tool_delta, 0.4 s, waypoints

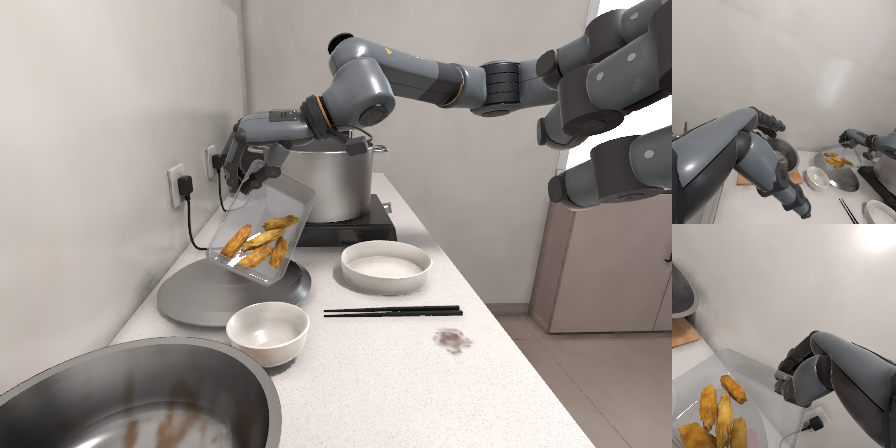R -139 139 575, -47 86 20, -88 -42 -24, 0, tips 17 40 122, 24 55 124, 6 52 124, -13 49 121. L 141 10 153, -25 53 81, 97 18 18, 96, tips 17 13 122, 29 -106 124, 6 -107 125, -18 -107 121. Camera 371, 0 33 94, 100 -1 0

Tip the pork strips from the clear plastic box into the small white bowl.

R496513513494483496500t502524489i499486493m500492496r500498499 L500500500
